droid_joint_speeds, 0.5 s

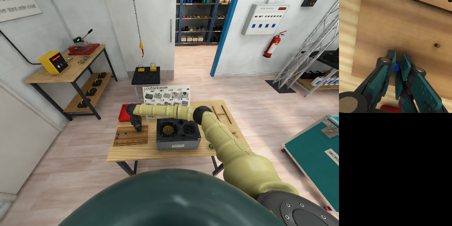R joints 66 6 90 80 -113 -84 -104, 702 205 30, -1 -1 -100, 1 100 -1, 11. Torso joints 815. Base. Head -5 48. Camera 129 -7 841, 67 -6 -74, -9 -100 0

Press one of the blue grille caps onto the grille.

[0.01, 0.00, 0.00, 0.01, 0.01, 0.00, 0.00, 1.00, 0.000, 0.000, 0.000, 0.000, 0.00, 0.00]
